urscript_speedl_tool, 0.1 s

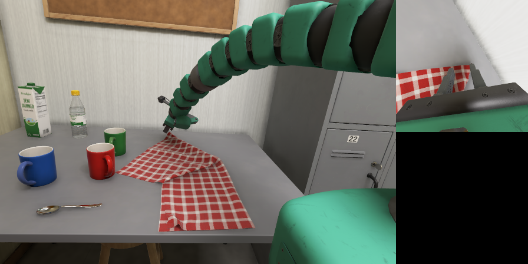R -122 288 933, -34 71 62, 30 -54 78, 36. Camera 362, 2 31 95, 100 -8 0

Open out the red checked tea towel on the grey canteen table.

speedl(in_tool([0.023, -0.079, -0.079, 0.39, -0.01, -0.60]), a=5)
rq_move(171)
